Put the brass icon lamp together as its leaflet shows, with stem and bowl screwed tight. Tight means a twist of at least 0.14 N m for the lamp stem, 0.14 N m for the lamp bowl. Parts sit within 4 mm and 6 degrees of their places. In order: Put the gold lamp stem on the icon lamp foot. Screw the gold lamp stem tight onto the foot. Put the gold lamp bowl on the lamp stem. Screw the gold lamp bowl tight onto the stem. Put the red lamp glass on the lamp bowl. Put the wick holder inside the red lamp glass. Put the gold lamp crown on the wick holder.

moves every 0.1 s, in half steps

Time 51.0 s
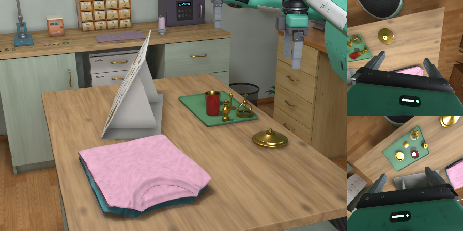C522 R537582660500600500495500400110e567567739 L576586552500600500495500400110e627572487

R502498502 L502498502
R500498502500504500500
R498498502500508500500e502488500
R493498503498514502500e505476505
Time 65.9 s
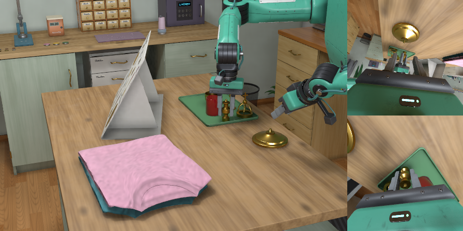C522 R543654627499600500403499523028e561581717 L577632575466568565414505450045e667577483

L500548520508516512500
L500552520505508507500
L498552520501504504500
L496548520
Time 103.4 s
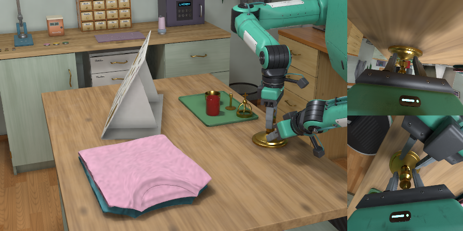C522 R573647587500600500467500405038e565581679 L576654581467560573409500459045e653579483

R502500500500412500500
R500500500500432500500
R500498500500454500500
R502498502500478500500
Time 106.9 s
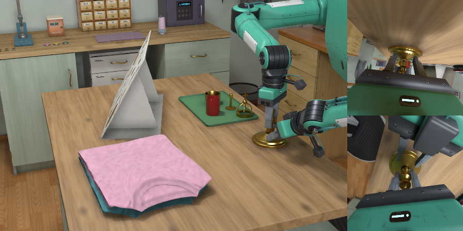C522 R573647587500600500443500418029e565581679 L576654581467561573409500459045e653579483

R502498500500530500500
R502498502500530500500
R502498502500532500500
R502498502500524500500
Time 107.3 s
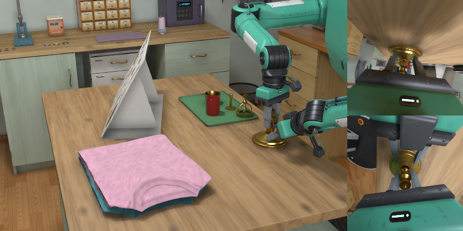C522 R573647587500600500423500436029e565581679 L576654581467560573409500459045e653579483

R502498502500512500500
hold
hold
R502498502500504500500
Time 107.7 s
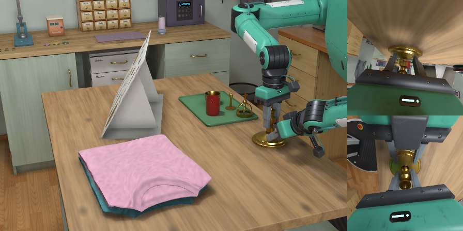C522 R573647587500600500420500440029e565581679 L576654581467560573409500459045e653579483

R502498502500532500500
R502500500500564500500
R502500500500578500500
R502500500500580500500
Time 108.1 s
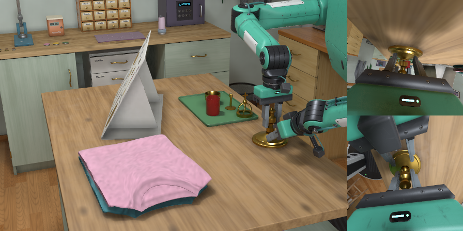C522 R573647587500600500403500474029e565581679 L576654581467561573409500459045e653579483

R502500500500580500500
R502498502500582500500
R502500502500582498500
R502500500500580498500
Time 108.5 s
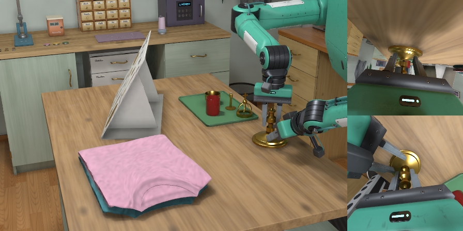C522 R573647587500600500406500533029e565581679 L576654581467560573409500459045e653579483

R502498500498580500500
R500498500498582500500
R500500500500580500500
R502500502500580500500
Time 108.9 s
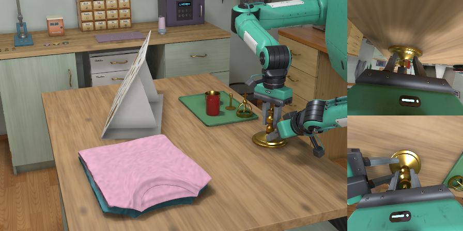C522 R573647587500600500440500580029e565582679 L576654581467561573409500459045e653579483

R502500500500580500500
R502498502500580498500
R502498502498582498500
R500498502500582500500
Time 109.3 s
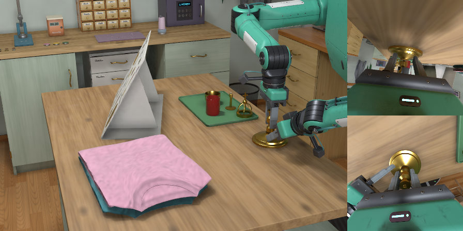C522 R573647587500600500488500599029e565582679 L576654581467560573409500459045e653579483

R500498502500582500500
R500498500500582500500
R500498500500580500500
R500500502500580500500
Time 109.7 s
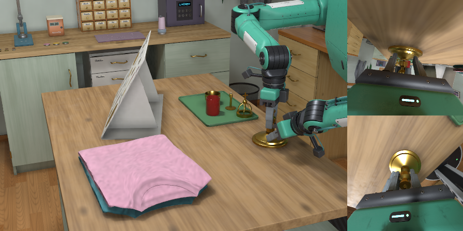C522 R573647587500600500553500585029e565582679 L576654581467561573409500459045e653579483

R500500502500574500500
R500498502500548500500
hold
hold
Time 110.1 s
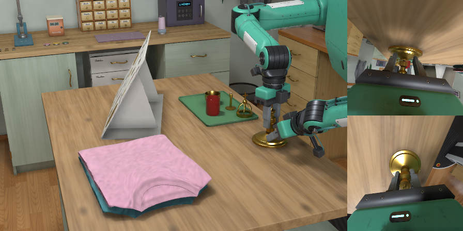C522 R573647586500600500580500560029e565582679 L576654581467560573409500459045e653579483

hold
R502498502500500500516
hold
hold
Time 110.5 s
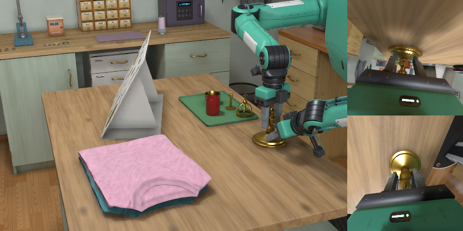C522 R573647587500600500580500560045e565582679 L576654581467561573409500459045e653579483

hold
R502500500
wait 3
R500498500500474500500
R500498500500426500500
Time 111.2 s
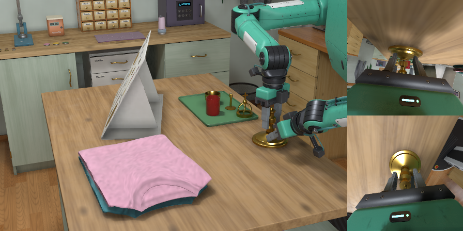C522 R573647586500600500575500566045e565582679 L576654581467561573409500459045e653579483

R502498502500390500500
R502500502500380502500
R500500502500380502500
R500498500500378500500
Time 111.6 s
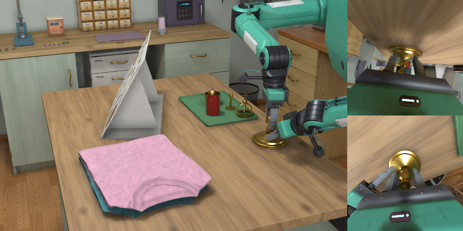C522 R573647587500600500490500599045e565581679 L576654581467561573409500459045e653579483

R502498500500378500500
R502498500500380500500
R502500502500380500500
R502500502500378500500
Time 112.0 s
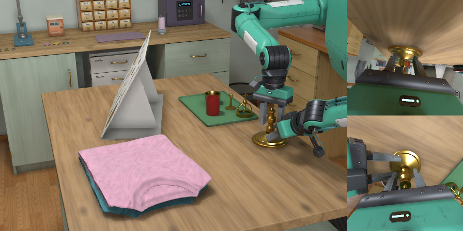C522 R573647587500600500423500564045e565581679 L576654581467560573409500459045e653579483

R500500502498378500500
R500498502498378500500
R502498502500378502500
R502498500500378502500
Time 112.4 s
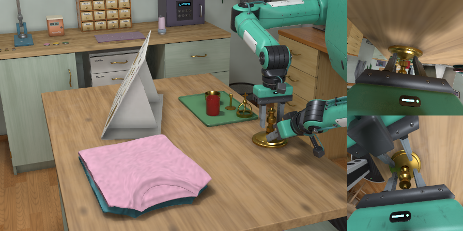C522 R573647587500600499402500479045e565581679 L576654581467561573409500459045e653579483

R502500500500404500500
R500500500500452500500
hold
R502498502
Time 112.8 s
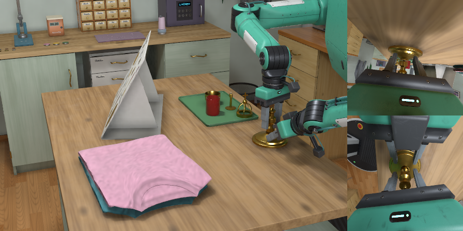C522 R573648586500600499421499439045e565581679 L576654581467560573409500459045e653579483

hold
hold
hold
R502498500500500500494
hold
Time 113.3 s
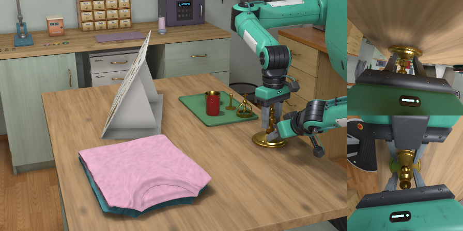C522 R573647587500600499420499440043e565580679 L576654581467560573409500459045e653579483

R500498500500500500494
R500500502
R502500502500500500494
hold
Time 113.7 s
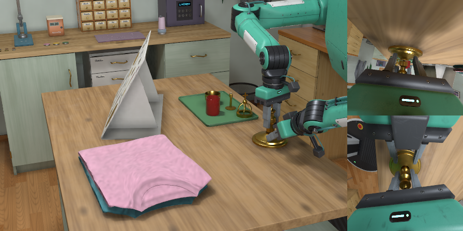C522 R573647587500600499420500440029e565580679 L576654581467560573409500459045e653579483

R502498502500500500494
hold
hold
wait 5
R502498500500518500500
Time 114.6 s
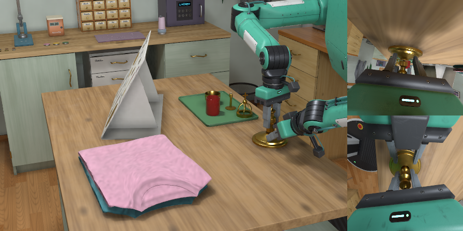C522 R573647587500600499419500441029e565580679 L576654581467560573409500459045e653579483

R502498500500550500500
R502498500500572500500
R502498500500580500500
R502498500500580500500
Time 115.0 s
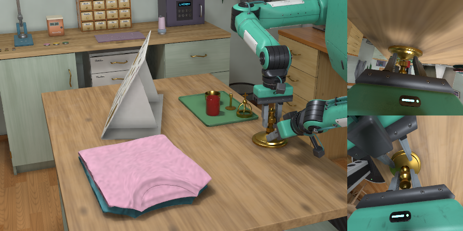C522 R573647587500600500402500482029e565580679 L576654581467561573409500459045e653579483

R502500500500580500500
R502500502500580500500
R502500502500582500500
R502500500500582498500
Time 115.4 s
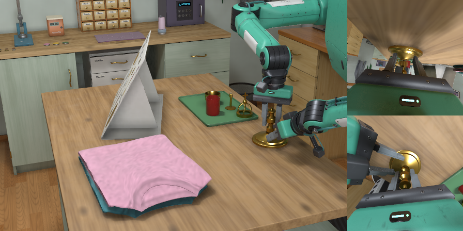C522 R573647587500600500412500547029e565580679 L576654581467560573409500459045e653579483

R502500500498580500500
R502498500498580500500
R500498500500582500500
R502498500500580498500
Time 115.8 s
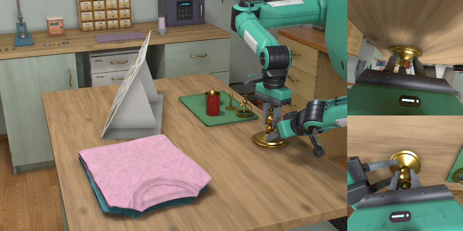C522 R573647587500600500454500589029e565580679 L576654581467561573409500459045e653579483

R502498502498580498500
R500498502498580500500
R500498502500580500500
R500498502500582500500
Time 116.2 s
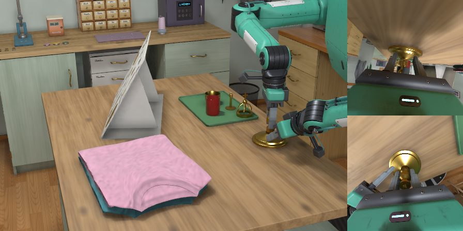C522 R573647587500600500511500599029e565580679 L576654581467560573409500459045e653579483

R500498502500582500500
R500498502500580500500
R502498502500580500500
R502498502500582500500
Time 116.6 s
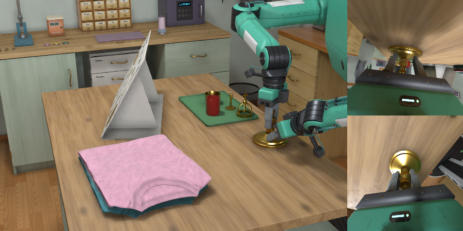C522 R573648587500600500565500576029e565580679 L576654581467560573409500459045e653579483

R502498502500564500500
R502498502500532500500
hold
hold
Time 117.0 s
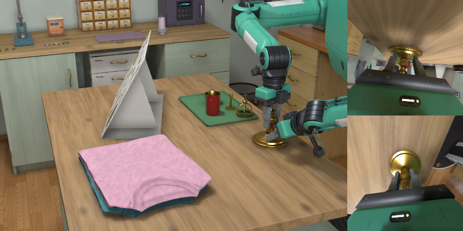C522 R573648586500600500580500560029e565580679 L576654581467560573409500459045e653579483

R502498502500500500516
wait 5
R500500500
hold
hold
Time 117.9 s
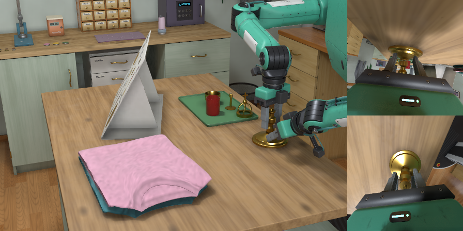C522 R573648587500600500580500560045e565580679 L576654581467561573409500459045e653579483

R502500500
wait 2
R500498502500492500500
R500498502500450500500
R500498502500406500500
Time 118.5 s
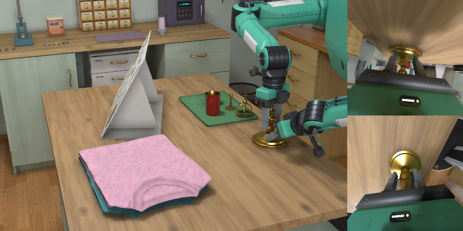C522 R573648586500600500570500571045e565580678 L576654581467560573409500459045e653579483

R502500500500384502500
R502500500500380502500
R502498502500378500500
R502498502500378500500
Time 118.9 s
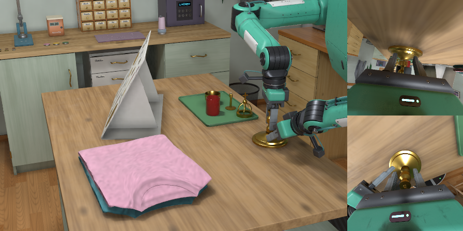C522 R573648587500600500490500600045e565580679 L576654581467560573409500459045e653579483

R500498502500378500500
R500498500500378500500
R502498500498380500500
R502500500498378500500
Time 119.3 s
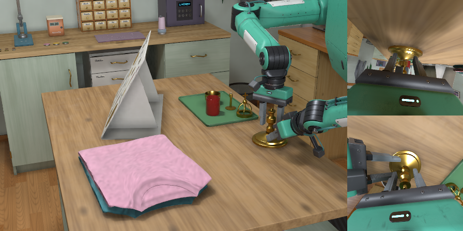C522 R573648587500600499416500554045e565580679 L576654581467560573409500459045e653579483

R502500502500378502500
R502498502500380502500
R502498500500380500500
R502498500500386500500
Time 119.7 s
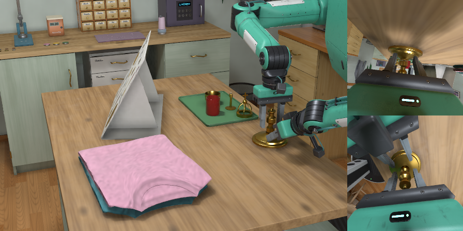C522 R573648587500600499405500469045e565580679 L576654581467560573409500459045e653579483

R502500500500428500500
R502500502500474500500
hold
R500498502
